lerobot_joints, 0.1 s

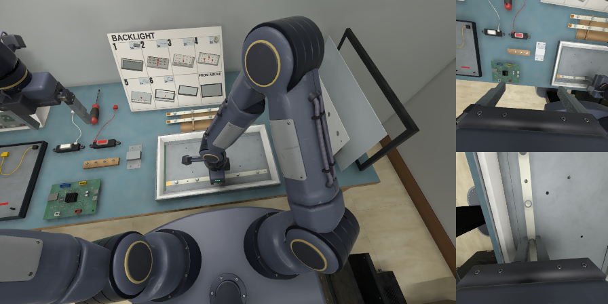R joints -35 54 -3 120 -41 22 -16, 319 -12 21, 0 0 -100, 100 -1 0, 15. L joints 2 3 -5 94 -20 81 -4, 388 340 334, 0 0 -100, 0 -100 0, 110. Torso joints 541. Base. Head -8 62. Camera 35 -8 736, 47 -7 -88, -15 -99 0
{"right_j1.pos": -34.6, "right_j2.pos": 53.6, "right_j3.pos": -3.0, "right_j4.pos": 120.5, "right_j5.pos": -41.3, "right_j6.pos": 22.2, "right_j7.pos": -16.2, "right_grip.pos": 14, "left_j1.pos": 1.8, "left_j2.pos": 3.4, "left_j3.pos": -5.1, "left_j4.pos": 94.1, "left_j5.pos": -19.9, "left_j6.pos": 80.6, "left_j7.pos": -3.9, "left_grip.pos": 100, "t1.pos": 540.9, "forward.pos": 0.0, "left.pos": 0.0, "turn_left.pos": 0.0, "pan.pos": -8.5, "tilt.pos": 61.8}

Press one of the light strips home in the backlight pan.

{"right_j1.pos": -34.8, "right_j2.pos": 54.5, "right_j3.pos": -3.5, "right_j4.pos": 120.3, "right_j5.pos": -41.6, "right_j6.pos": 21.4, "right_j7.pos": -15.8, "right_grip.pos": 27, "left_j1.pos": 1.8, "left_j2.pos": 3.5, "left_j3.pos": -5.1, "left_j4.pos": 93.9, "left_j5.pos": -19.9, "left_j6.pos": 80.8, "left_j7.pos": -3.9, "left_grip.pos": 100, "t1.pos": 540.4, "forward.pos": 0.1, "left.pos": 0.0, "turn_left.pos": 0.0, "pan.pos": -8.4, "tilt.pos": 61.8}
